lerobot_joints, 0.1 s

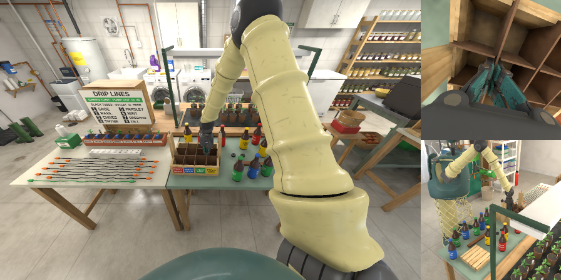R joints 133 11 0 106 -15 -28 33, 724 -304 887, 0 1 -100, 47 88 1, 2. Torso joints 655. Base. Camera 127 -38 1515, 70 -34 -62, -44 -90 0
{"j1.pos": 133.2, "j2.pos": 11.2, "j3.pos": -0.3, "j4.pos": 105.6, "j5.pos": -14.7, "j6.pos": -27.8, "j7.pos": 32.6, "grip.pos": 2, "t1.pos": 654.7, "forward.pos": 0.0, "left.pos": 0.0, "turn_left.pos": 0.0}

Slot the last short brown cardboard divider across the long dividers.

{"j1.pos": 133.2, "j2.pos": 11.2, "j3.pos": -0.3, "j4.pos": 105.6, "j5.pos": -14.7, "j6.pos": -27.8, "j7.pos": 32.6, "grip.pos": 15, "t1.pos": 654.6, "forward.pos": 0.0, "left.pos": 0.0, "turn_left.pos": 0.0}
